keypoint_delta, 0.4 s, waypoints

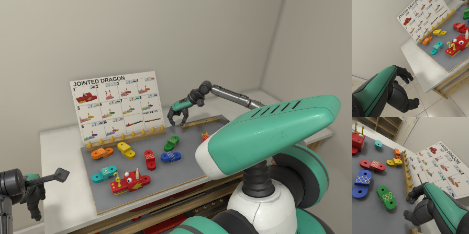R 45 624 947, -3 100 1, -100 -3 8, 23, tips 15 28 124, 24 66 125, 6 66 126, -10 40 66, -22 39 59. L -335 554 408, 0 100 0, 40 0 -92, 49, tips 15 -15 125, 24 -79 126, 6 -78 125, -10 -40 66, -21 -39 60. Base. Camera 726, 3 53 85, 100 -6 0

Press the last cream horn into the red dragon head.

R540511593509500499500501499t500500500i500501500m500501500r500500500l500500500 L500500500502500496498500504t500499500i500500500m500500500r500501500l500500500 B500500500
